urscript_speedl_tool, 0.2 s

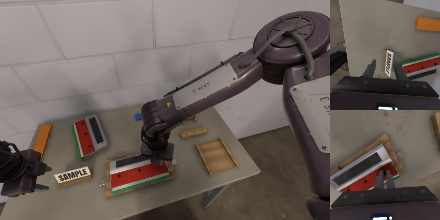R -25 560 254, 0 100 0, 98 0 -18, 8. L -396 504 172, -4 99 15, -28 -16 95, 50. Base. Camera 628, 0 72 70, 100 0 0

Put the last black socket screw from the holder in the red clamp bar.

speedl(in_tool([-0.002, 0.000, 0.025, 0.00, 0.00, 0.00]), a=5) # right
rq_move(255) # right
speedl(in_tool([0.000, 0.000, 0.000, 0.00, 0.00, 0.00]), a=5) # left
rq_move(139) # left
set_base([0.000, 0.000, 0.00])
